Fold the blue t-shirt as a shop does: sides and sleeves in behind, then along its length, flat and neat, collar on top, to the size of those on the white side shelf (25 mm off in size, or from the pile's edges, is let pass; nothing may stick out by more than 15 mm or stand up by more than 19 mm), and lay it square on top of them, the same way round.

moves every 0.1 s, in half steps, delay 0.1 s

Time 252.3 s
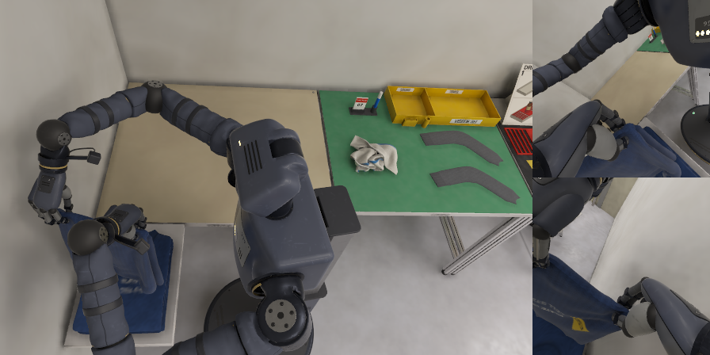C556 R390728368500600500477500403004t518539623i522559626m505557625r487552622l473554609e437702453 L437728356501600503476503403004t514461623i522442626m504442625r487445623l472446609e452721269

hold
hold
hold
hold
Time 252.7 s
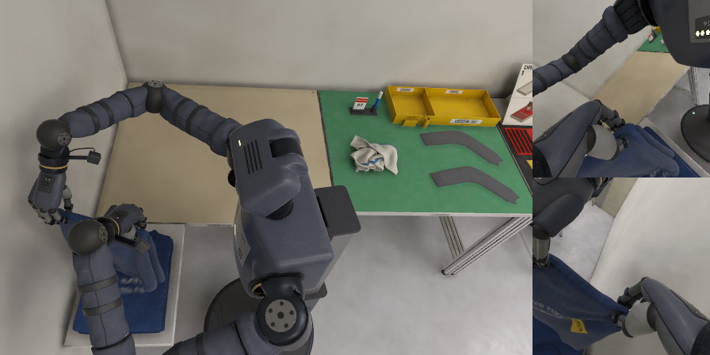C556 R390728368500600500477500403004t518539623i522559626m505557625r487552622l473554609e437702453 L437728356501600503476503403004t514461623i522442626m504442625r487445623l472446609e452721269

hold
hold
hold
hold
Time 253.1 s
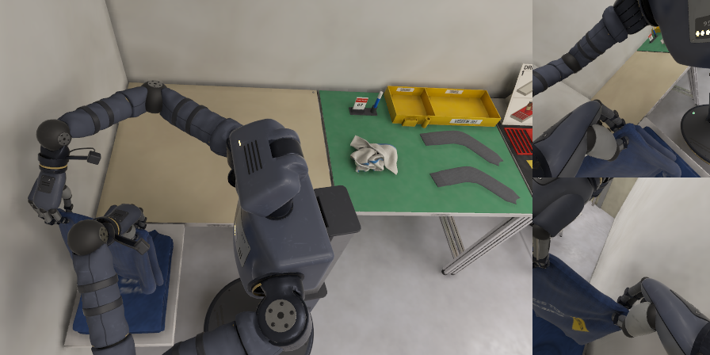C556 R390728368500600500477500403004t518539623i522559626m505557625r487552622l473554609e437702453 L437728356501600503476503403004t514461623i522442626m504442625r487445623l472446609e452721269

hold
hold
hold
hold
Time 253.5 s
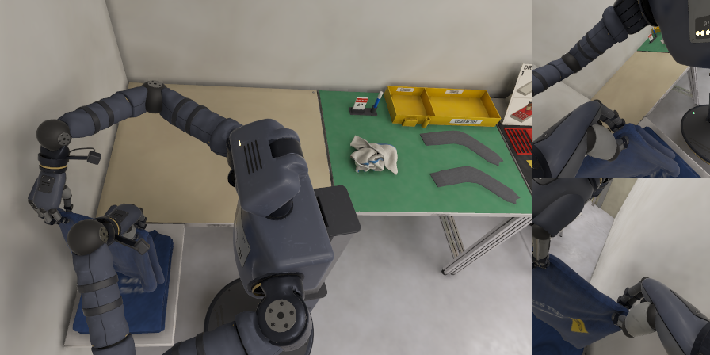C556 R390728368500600500477500403004t518539623i522559626m505557625r487552622l473554609e437702453 L437728356501600503476503403004t514461623i522442626m504442625r487445623l472446609e452721269

hold
hold
hold
hold
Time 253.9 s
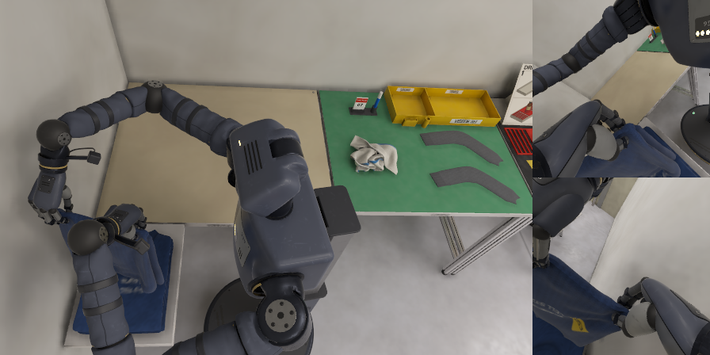C556 R390728368500600500477500403004t518539623i522559626m505557625r487552622l473554609e437702453 L437728356501600503476503403004t514461623i522442626m504442625r487445623l472446609e452721269

R500500507 L501500509500498500500
R499500513501498502500 L501500519
R498498518501496502500 L500500524500496500500
R498498521499496503500 L500498529
